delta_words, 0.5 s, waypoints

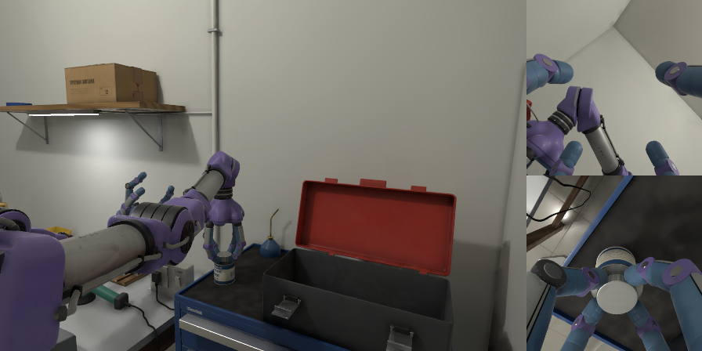R -118 388 925, 0 100 0, 83 0 -55, 37, tips 0 -24 178, 28 0 178, 0 33 178, -28 1 178. L -345 208 1005, 60 -79 -11, -72 -60 35, 123, tips 0 72 178, 71 0 179, 0 -71 179, -71 0 179. Camera 1433, 0 15 99, 100 -1 0

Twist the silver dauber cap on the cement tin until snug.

R left 2 up 31 away 1 ccw 4 tipleft 1 close 14t500519489i469505482m498468482r531501482 L away 1 open 1t500500500i500500500m500500500r500500500
